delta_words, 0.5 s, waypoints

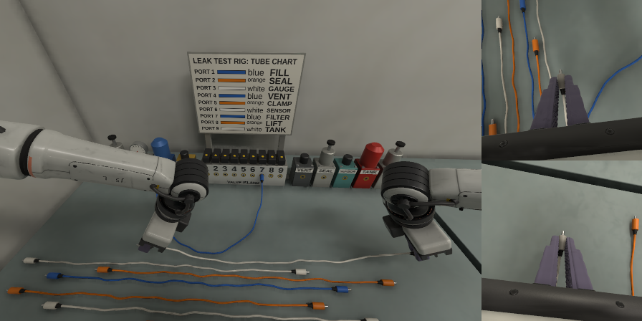R 412 458 244, 54 84 0, -1 1 -100, 11. L -226 461 266, -54 84 4, 7 0 100, 11. Base. Head 0 38. Camera 517, 0 62 79, 100 0 0

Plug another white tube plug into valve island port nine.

R right 4 up 59 away 99 ccw 32 close 11 L right 126 up 63 away 96 tipaway 3 cw 33 tipright 1 close 11 B500500500 E501500
